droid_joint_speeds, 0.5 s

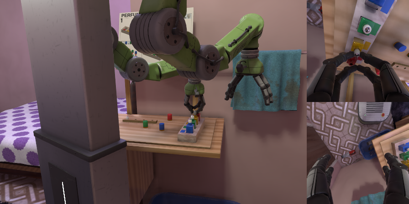R joints 6 -25 74 65 121 147 24, 459 -236 238, 2 0 -100, -1 100 0, 126, tips 18 -74 147, 18 74 147, -18 74 147, -18 -74 147. L joints -19 18 16 64 133 109 113, 589 84 117, 20 16 -97, -64 77 0, 9, tips 18 10 146, 18 -16 146, -18 -7 144, -18 4 143. Torso joints 829. Base. Camera -461 -593 472, 72 65 -24, 66 -75 -4

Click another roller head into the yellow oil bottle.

[0.00, 0.01, -0.01, -0.01, 0.00, 0.00, 0.00, 0.00, 0.000, 0.000, 0.000, 0.000, 0.000, 0.000, 0.000, 0.000, 0.000, 0.000, 0.000, 0.000, 0.00, 0.03, -0.06, -0.05, 0.05, -0.10, 0.06, 1.00, 0.000, 0.000, 0.000, 0.000, 0.002, -0.001, 0.000, 0.000, 0.000, 0.000, 0.000, 0.000, 0.000, 0.000, 0.000, 0.000]
